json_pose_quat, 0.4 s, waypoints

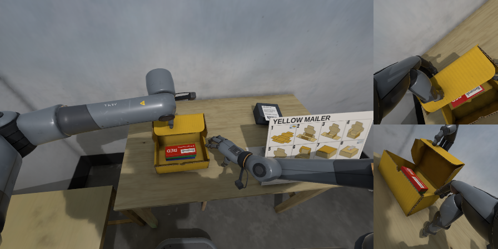R 473 -142 73, 36 26 -90, 72 53 44, 93, tips 17 -8 123, 29 101 125, 6 102 125, -18 102 121. L 547 50 215, -21 -1 -98, -97 -9 21, 41, tips 17 -19 124, 26 -76 125, 6 -76 124, -15 -76 121. Base. Head -2 49. Camera 126 -2 670, 66 -2 -75, -3 -100 0
{"right": {"position": [0.473, -0.142, 0.073], "rotation": [0.103, 0.440, 0.869, 0.201], "gripper": 0.093, "thumb": [0.017, -0.008, 0.123], "index": [0.029, 0.101, 0.125], "middle": [0.006, 0.102, 0.125], "ring": [-0.018, 0.102, 0.121]}, "left": {"position": [0.547, 0.050, 0.215], "rotation": [0.075, 0.736, -0.669, -0.073], "gripper": 0.041, "thumb": [0.017, -0.019, 0.124], "index": [0.026, -0.076, 0.125], "middle": [0.006, -0.076, 0.124], "ring": [-0.015, -0.076, 0.121]}, "base": [0.000, 0.000, 0.000], "head": [-0.028, 0.851]}

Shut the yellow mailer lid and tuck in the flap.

{"right": {"position": [0.473, -0.143, 0.067], "rotation": [0.101, 0.441, 0.870, 0.198], "gripper": 0.091, "thumb": [0.017, -0.008, 0.124], "index": [0.029, 0.103, 0.124], "middle": [0.006, 0.101, 0.125]}, "left": {"position": [0.509, 0.045, 0.193], "rotation": [-0.040, 0.739, -0.672, 0.034], "gripper": 0.040, "thumb": [0.018, -0.020, 0.124], "ring": [-0.016, -0.076, 0.121]}, "head": [-0.026, 0.851]}
